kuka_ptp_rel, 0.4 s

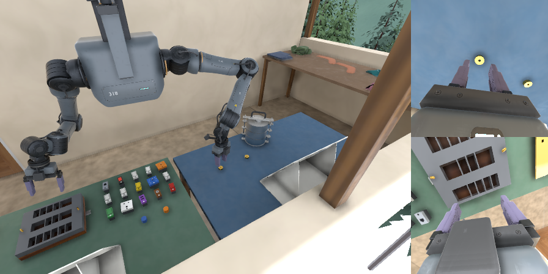R joints -33 16 13 139 51 -103 -51, 249 -427 150, 17 -18 -97, -1 -98 18, 94. L joints 49 78 -89 121 -59 -26 152, 274 371 60, 1 0 -100, -44 90 0, 45. Torso joints 508. Base. Camera 1008 37 835, -76 26 -60, 34 94 -3

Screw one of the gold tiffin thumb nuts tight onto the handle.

R: PTP_REL {A1 -0.01, A2 0.00, A3 -0.09, A4 0.00, A5 -0.01, A6 0.05, A7 0.08}
L: PTP_REL {A1 -3.53, A2 -3.15, A3 -1.43, A4 -5.46, A5 5.74, A6 -1.23, A7 -4.10}
